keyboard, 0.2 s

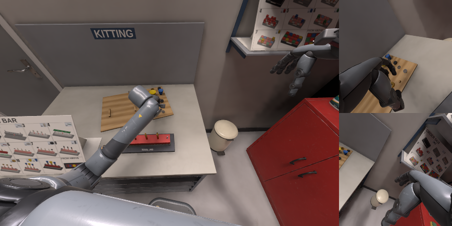R 372 234 336, 0 100 0, 18 0 98, 96, tips 17 -13 122, 29 106 123, 6 107 125, -18 107 121. L -81 519 453, 0 100 -1, -16 -1 -99, 26, tips 17 -16 109, 26 -73 109, 6 -44 75, -13 -40 66. Base. Head 10 50. Camera 1500, 0 77 64, 100 0 0

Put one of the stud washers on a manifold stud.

L> d11 f14 w36 e8 x5 thumb 1 -2 0 index 0 7 -2 middle 0 0 -1 ring 0 0 -1
